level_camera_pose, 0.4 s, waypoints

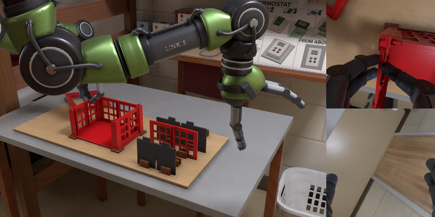R 219 347 687, 59 80 13, 78 -60 17, 126, tips 0 -75 146, 12 74 147, -12 74 147. L -268 506 1201, -19 98 6, 85 19 -49, 0, tips 0 9 144, 12 -9 146, -12 -9 146. Base. Camera 626, -1 41 91, 100 1 0
R555587422559580513578440517126t500500500i500500500m500500500 L433626550481598506585519451000t500500500i500500500m500500500 B500500500

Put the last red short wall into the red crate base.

L433627550481598506585519451012t500509500i500491500m500491500
